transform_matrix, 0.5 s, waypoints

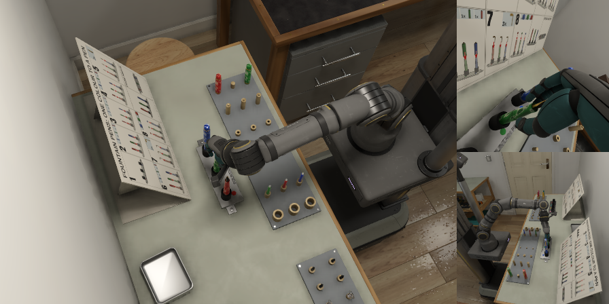R 562 -23 964, 0 0 -100, 16 -99 0, 27, tips 12 20 104, 18 59 105, 3 59 105. Base. Camera 776 476 2148, -19 -39 -90, -92 38 3
matrix: 0.988 0.157 0.001 0.562 0.157 -0.988 0.004 -0.023 0.001 -0.004 -1.000 0.964; gripper: 0.027; thumb: 0.012 0.020 0.104; index: 0.018 0.059 0.105; middle: 0.003 0.059 0.105
base: 0.000 0.000 0.000

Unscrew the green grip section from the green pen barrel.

matrix: 1.000 -0.031 0.002 0.562 -0.031 -1.000 0.001 -0.023 0.002 -0.001 -1.000 0.963
